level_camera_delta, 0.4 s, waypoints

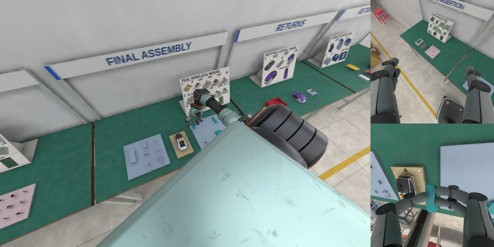R 51 725 479, -18 94 -28, 89 27 35, 14, tips 0 -18 130, 12 13 130, -12 13 130. L -450 114 -134, -70 68 22, 41 14 90, 126, tips 0 75 145, 12 -74 147, -12 -74 147. Base. Head -42 56. Camera 814, 0 83 56, 100 0 0

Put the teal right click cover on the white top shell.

R427510449480503513486t500502498i500498499m500498499 L500500499500500500500 B500500500
